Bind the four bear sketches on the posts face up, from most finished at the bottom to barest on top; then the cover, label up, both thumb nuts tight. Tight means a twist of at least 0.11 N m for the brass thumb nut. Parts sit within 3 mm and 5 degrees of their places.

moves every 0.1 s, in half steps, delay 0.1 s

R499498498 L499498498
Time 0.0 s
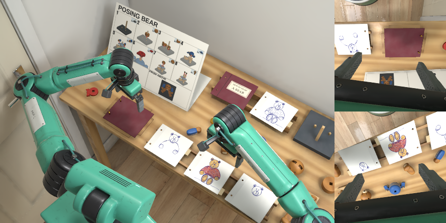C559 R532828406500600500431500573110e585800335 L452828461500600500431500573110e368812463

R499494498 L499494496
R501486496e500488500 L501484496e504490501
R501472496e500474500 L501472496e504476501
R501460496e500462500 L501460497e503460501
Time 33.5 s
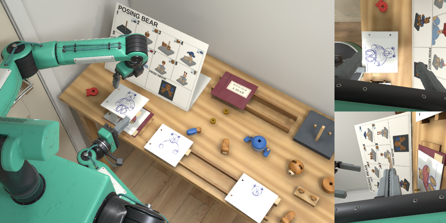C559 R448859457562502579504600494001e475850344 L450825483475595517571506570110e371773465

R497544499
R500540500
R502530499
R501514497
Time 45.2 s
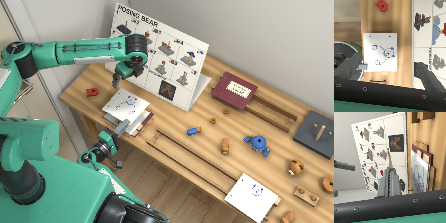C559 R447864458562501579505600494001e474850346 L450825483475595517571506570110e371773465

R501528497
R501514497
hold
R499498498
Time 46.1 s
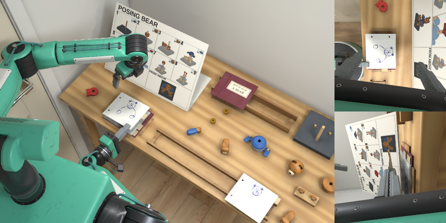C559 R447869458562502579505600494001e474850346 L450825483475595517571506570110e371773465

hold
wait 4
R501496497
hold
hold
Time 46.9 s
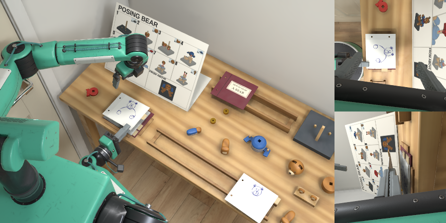C559 R447869458562502579505600494001e474850346 L450825483475595517571506570110e371773465

hold
R499506498
R499512496502500499500
R499514496
R501512497
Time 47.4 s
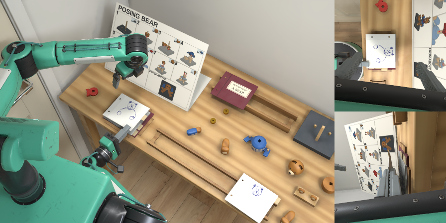C559 R447872457562501579505600495001e473850346 L450825483475595517571506570110e371773465

R499512498
R499512498
hold
hold
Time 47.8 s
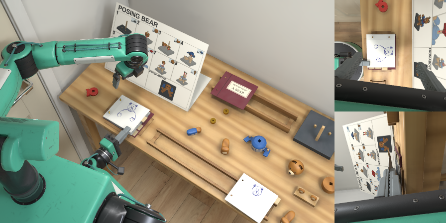C559 R446874457562501579505600495001e472850347 L450825483475595517571506570110e371773465

hold
R501498497500500500514
R501498497500500500507
hold
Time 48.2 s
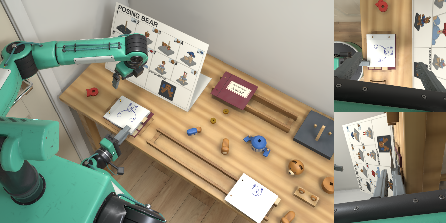C559 R447874457562501579505600495006e472850347 L450825483475595517571506570110e371773465

hold
R500498489
R504498469
R506496451
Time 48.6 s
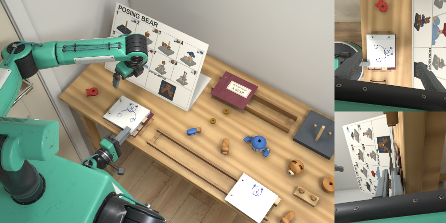C559 R447874455562501579505600494006e473850345 L450825483475595517571506570110e371773465

R506492440
R506470447
R506434464e527502473
R513408476497502503500e529500481
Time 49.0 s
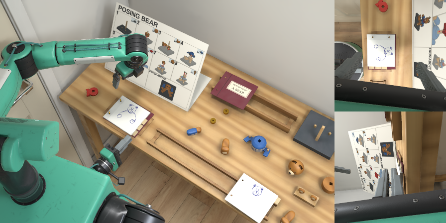C559 R448870445562501579505600494006e477852337 L450825483475595517571506570110e371773465

R523402477493502509500e530500478
R544416463491502512500
R568442448493500509500
R586468437494500506500
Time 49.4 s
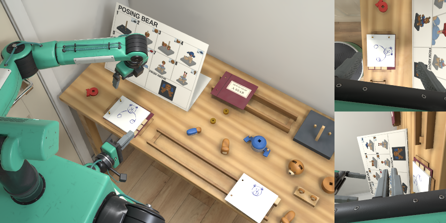C559 R456851438561511578498599488006e487852328 L450825483475595517571506570110e371773465

R593486433496502506500
R594496430497502503500e586478431
R593500428497502503500e591468429
R593500428497500503500e591460427
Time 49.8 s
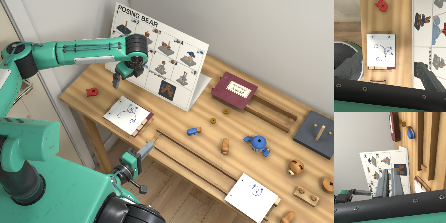C559 R476850423561515577494599485006e505847312 L450825483475595517571506570110e371773465

R593498428496500506500e585454425
R593498428495502504500e584446427
R592500431495502504500e584436432
R591502435497502503500e583426436
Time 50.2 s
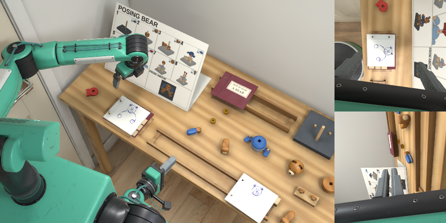C559 R495850409561520577491598481006e523836296 L450825483475595517571506570110e371773465

R591502435498502505500e582418439
R591502433496502506500e581408441
R591502429495500504500e578398446
R591500429495500504500e577386453
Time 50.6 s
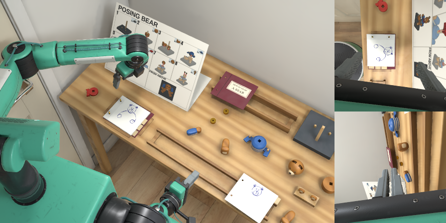C559 R512850397560524576487597479006e535822287 L450825483475595517571506570110e371773465

R589500428495502504500e572380463
R587500428495502504500
R586498426497502503500
R587496428495500504500
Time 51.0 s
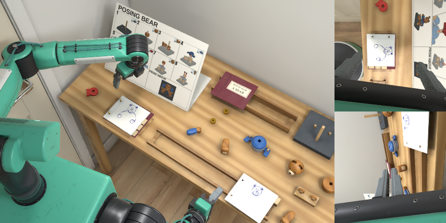C559 R533851380559529575484596476006e554790277 L450825483475595517571506570110e371773465

R588498432495502504500
R585504435494502506500
R581514435492502507500
R565524445491502510500
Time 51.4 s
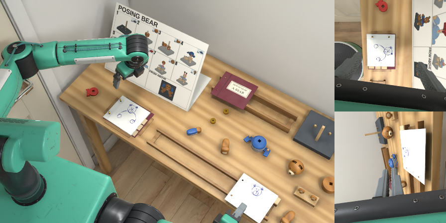C559 R551852366558535574479594472006e562764281 L450825483475595517571506570110e371773465

R540538464489502510500
R517534483493502509500
R502516495495500504500
R497502499498500501500
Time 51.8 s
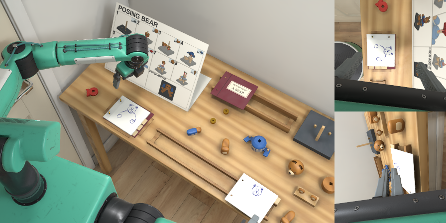C559 R557859361556542571474591467006e563760282 L450825483475595517571506570110e371773465

hold
R497498499
R500502500500500500540
R502510506500500500540
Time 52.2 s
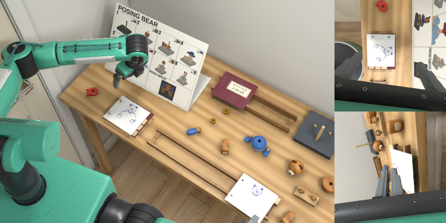C559 R557859361556542571474591467006e563760282 L450825483475595517571506570110e371773465

R504516511500500500540
R504518511500500500540
R506518511499500498531
R506520511
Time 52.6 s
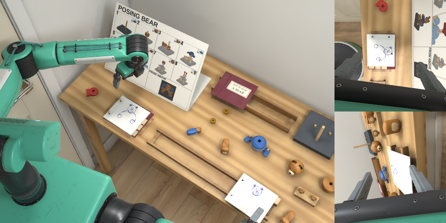C559 R558863364556542571474591467085e562765280 L450825483475595517571506570110e371773465

R506518511
R505514513
R507510512
R507506512
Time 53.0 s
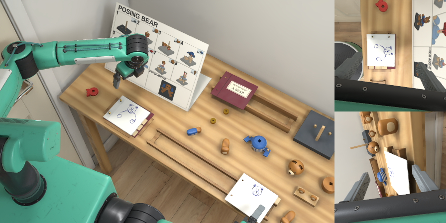C559 R560867366556542571474591467085e561770279 L450825483475595517571506570110e371773465

R507502512
R507500512
R508500510
R505500509
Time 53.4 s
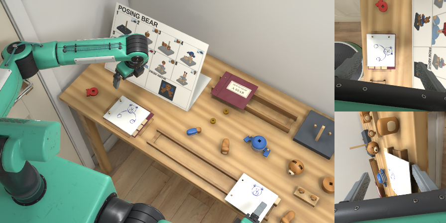C559 R562867369556542571474591467085e560772279 L450825483475595517571506570110e371773465

R505498507
R505498507
R504498505
hold
